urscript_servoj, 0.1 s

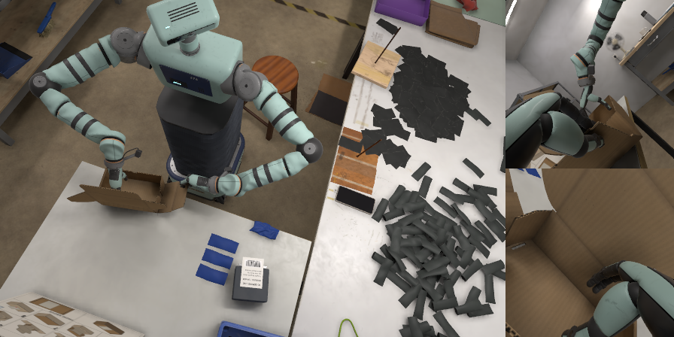R joints 83 58 -83 117 62 -75 101, 521 -117 813, 0 0 -100, 98 20 0, 63, tips 13 1 104, 18 77 105, 4 77 105. L joints 60 77 -70 117 -19 24 73, 441 109 857, 12 -57 -81, -16 80 -58, 0, tips 13 -33 104, 17 -42 106, 3 -44 105. Torso joints 176. Base. Camera 819 379 1992, -42 -4 -91, -30 95 10
servoj([1.4462, 1.0188, -1.4404, 2.0393, 1.0846, -1.3162, 1.7606]) # right
rq_move(55) # right
set_thumb([0.013, 0.001, 0.104]) # right
set_index([0.018, 0.077, 0.105]) # right
set_middle([0.004, 0.077, 0.105]) # right
servoj([1.0480, 1.3388, -1.2257, 2.0444, -0.3303, 0.4121, 1.2790]) # left
rq_move(255) # left
set_thumb([0.013, -0.033, 0.104]) # left
set_index([0.017, -0.042, 0.106]) # left
set_middle([0.003, -0.044, 0.105]) # left
set_torso([0.176])
set_base([0.000, 0.000, 0.0000])

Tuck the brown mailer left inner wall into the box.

servoj([1.4024, 0.9969, -1.4718, 2.0218, 0.9987, -1.2992, 1.8060]) # right
rq_move(56) # right
set_thumb([0.013, 0.002, 0.104]) # right
servoj([1.0515, 1.3415, -1.2262, 2.0474, -0.3304, 0.4109, 1.2818]) # left
rq_move(253) # left
set_thumb([0.016, -0.056, 0.093]) # left
set_index([0.016, -0.023, 0.096]) # left
set_middle([0.004, -0.039, 0.102]) # left
set_torso([0.175])
set_base([0.000, 0.000, 0.0001])
